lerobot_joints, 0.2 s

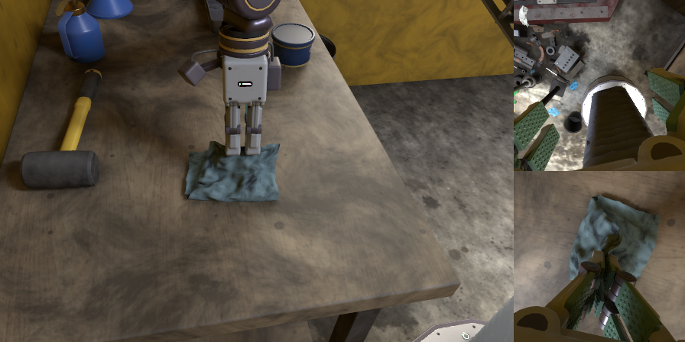R joints 68 140 -71 115 113 -84 28, 196 -673 979, 9 8 -99, -78 -62 -13, 2. L joints 107 21 -87 93 107 -98 74, 507 -18 1051, 0 0 -100, 0 -100 0, 112. Torso joints 243. Camera 596 -398 1415, -60 -37 -72, -56 83 4
{"right_j1.pos": 67.9, "right_j2.pos": 139.6, "right_j3.pos": -70.7, "right_j4.pos": 114.7, "right_j5.pos": 113.5, "right_j6.pos": -83.8, "right_j7.pos": 28.4, "right_grip.pos": 2, "left_j1.pos": 107.2, "left_j2.pos": 21.2, "left_j3.pos": -87.3, "left_j4.pos": 93.3, "left_j5.pos": 106.7, "left_j6.pos": -97.8, "left_j7.pos": 73.7, "left_grip.pos": 100, "t1.pos": 242.9}

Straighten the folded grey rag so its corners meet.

{"right_j1.pos": 72.0, "right_j2.pos": 137.5, "right_j3.pos": -71.1, "right_j4.pos": 111.9, "right_j5.pos": 117.4, "right_j6.pos": -86.0, "right_j7.pos": 22.8, "right_grip.pos": 2, "left_j1.pos": 107.2, "left_j2.pos": 21.2, "left_j3.pos": -87.2, "left_j4.pos": 93.2, "left_j5.pos": 106.7, "left_j6.pos": -97.9, "left_j7.pos": 73.7, "left_grip.pos": 100, "t1.pos": 242.4}
